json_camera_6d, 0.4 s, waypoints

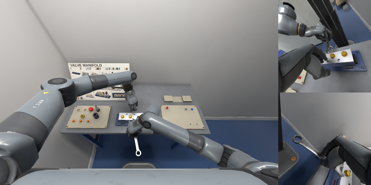R -28 265 657, 0 65 76, -97 18 -15, 15, tips 17 31 124, 25 62 125, 6 62 125, -14 43 56. L -58 102 741, 0 62 78, -47 -69 55, 32, tips 17 -23 123, 26 -71 125, 6 -71 124, -13 -40 67. Base. Head 0 52. Camera 752, 0 -62 -78
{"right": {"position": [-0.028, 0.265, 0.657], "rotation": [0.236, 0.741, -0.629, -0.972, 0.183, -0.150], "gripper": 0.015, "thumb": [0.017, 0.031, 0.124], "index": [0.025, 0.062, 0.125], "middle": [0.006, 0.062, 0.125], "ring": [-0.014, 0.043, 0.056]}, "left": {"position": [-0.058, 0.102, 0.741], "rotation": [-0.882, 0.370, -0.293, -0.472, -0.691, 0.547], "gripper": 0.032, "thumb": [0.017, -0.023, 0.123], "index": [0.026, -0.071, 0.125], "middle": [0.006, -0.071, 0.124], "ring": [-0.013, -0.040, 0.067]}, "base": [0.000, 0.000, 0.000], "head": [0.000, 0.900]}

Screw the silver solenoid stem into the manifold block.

{"right": {"position": [-0.024, 0.256, 0.665], "rotation": [0.447, 0.676, -0.586, -0.894, 0.346, -0.283], "gripper": 0.000, "thumb": [0.020, 0.051, 0.117], "index": [0.024, 0.053, 0.122], "middle": [0.006, 0.054, 0.121], "ring": [-0.014, 0.043, 0.056]}, "left": {"position": [-0.059, 0.102, 0.741], "rotation": [-0.882, 0.370, -0.293, -0.472, -0.691, 0.547], "gripper": 0.032, "thumb": [0.017, -0.023, 0.123], "index": [0.026, -0.071, 0.125], "middle": [0.006, -0.071, 0.124], "ring": [-0.013, -0.040, 0.067]}, "base": [0.000, 0.000, 0.000], "head": [0.002, 0.900]}
